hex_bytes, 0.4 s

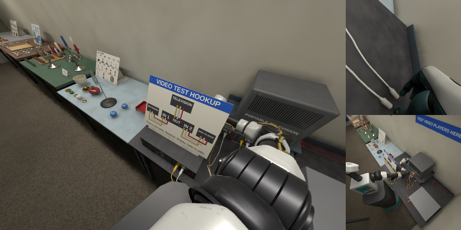R 282 616 629, 31 94 12, -33 -1 94, 10, tips 15 29 124, 15 65 126, 7 43 74, -10 41 66, -21 39 60. Base. Head -38 45. Camera 669, 1 73 69, 100 -1 0

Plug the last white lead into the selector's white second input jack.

83A7CD86D7BB7C07C6E46800800800800800800800800800800800800800800800800800800800800
